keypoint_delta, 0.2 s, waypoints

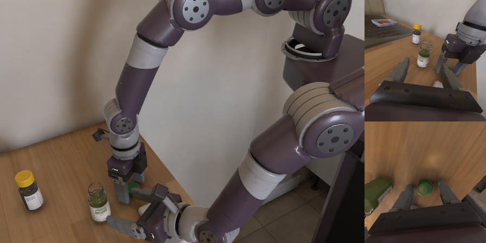R -134 660 607, 0 100 0, 41 0 91, 64. L -126 599 493, -84 28 47, 48 0 87, 78. Camera 674, 0 60 80, 100 1 0

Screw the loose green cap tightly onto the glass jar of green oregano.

R501500499514500537481501464 L500500500
